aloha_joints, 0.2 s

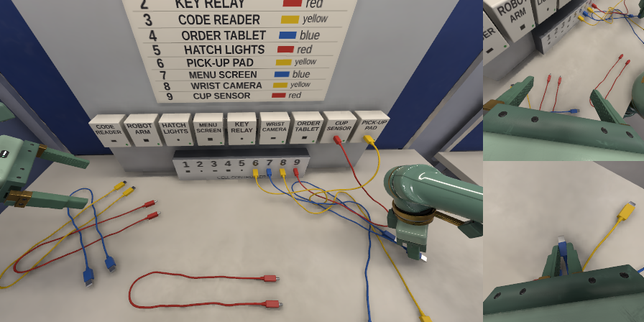R joints 57 76 -68 119 121 -137 -133, 314 -443 31, -34 -36 -87, -73 68 0, 14. L joints 102 91 -86 121 137 -73 -17, 425 316 216, 29 -57 -77, -89 -45 0, 110. Torso joints 285. Base. Head -3 44. Camera 170 -4 504, 72 -4 -70, -5 -100 0
[1.776, 1.594, -1.497, 2.120, 2.385, -1.282, -0.295, 1.00, 0.986, 1.330, -1.181, 2.082, 2.120, -2.389, -2.314, 0.13, 0.285, 0.000, 0.000, 0.000, -0.053, 0.769]

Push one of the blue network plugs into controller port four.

[1.776, 1.594, -1.497, 2.121, 2.385, -1.282, -0.295, 1.00, 1.053, 1.343, -1.205, 2.089, 2.257, -2.442, -2.156, 0.00, 0.285, 0.000, 0.000, 0.000, -0.053, 0.769]
